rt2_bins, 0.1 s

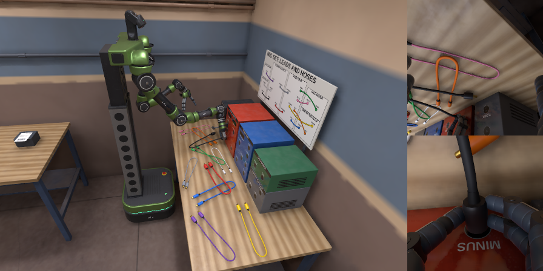R 652 -123 56, 17 0 -99, 0 100 0, 19, tips 0 -18 145, 12 18 146, -12 18 146. L 428 262 163, 22 -31 -93, 82 58 0, 126, tips 0 75 146, 12 -74 147, -12 -74 147. Base. Camera 164 -1505 1061, 19 81 -56, 98 -20 4

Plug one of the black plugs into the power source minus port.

0 128 128 129 128 128 128 247 128 128 128 128 128 128 128 128 128 128 128 128 128 128 128 0 128 128 128 128 128 128 128 128 128 128 128 128
